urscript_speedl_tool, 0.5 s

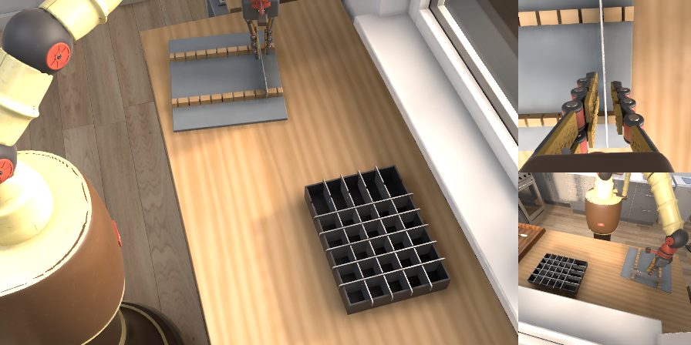R -28 1181 1258, 0 100 0, 99 0 12, 16. Base. Camera 1284, -2 81 58, 100 3 0

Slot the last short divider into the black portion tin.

speedl(in_tool([0.000, 0.001, 0.042, 0.00, 0.00, 0.00]), a=5)
rq_move(224)
set_base([0.000, 0.000, 0.000])
